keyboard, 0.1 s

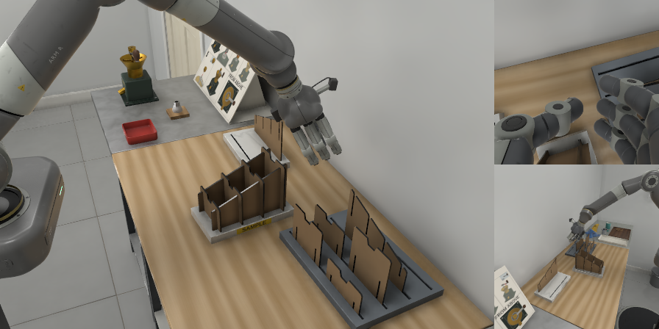R 177 622 1040, 46 88 11, 11 6 -99, 16, tips 0 -4 172, 30 34 179, 0 35 179, -30 34 178. Camera 825, 0 55 84, 100 1 0

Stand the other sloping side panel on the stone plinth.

> d6 f1 s13 i1 e5 j1
